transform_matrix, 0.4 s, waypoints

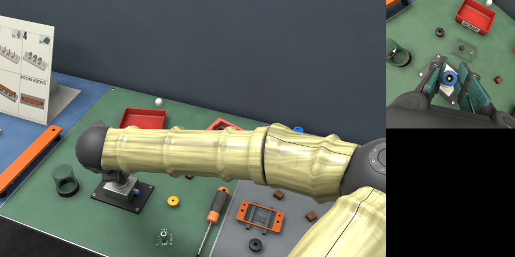R 742 -79 918, 53 12 -84, 20 -98 -1, 25. Camera 156 -339 1613, 72 9 -68, 12 -99 -1
matrix: 0.821 0.200 0.535 0.742 0.162 -0.980 0.116 -0.079 0.547 -0.009 -0.837 0.918; gripper: 0.025

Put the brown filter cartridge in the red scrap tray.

matrix: 0.820 0.199 0.537 0.746 0.164 -0.980 0.114 -0.079 0.549 -0.006 -0.836 0.985; gripper: 0.000
